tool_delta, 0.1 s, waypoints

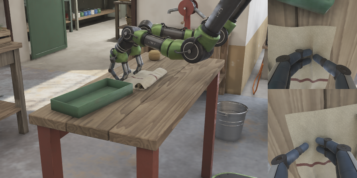R -10 495 1717, 0 100 0, 90 0 -43, 16, tips 0 -17 144, 12 16 145, -12 16 145. L -74 497 1582, 0 100 0, -90 0 43, 3, tips 0 10 141, 12 -10 143, -12 -10 143. Base. Camera 511, 0 33 94, 100 1 0

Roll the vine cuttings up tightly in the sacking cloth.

R500501502499500500512t500494502i500508502m500507502 L500500501500500500502t500501501i500499502m500500500 B500500500
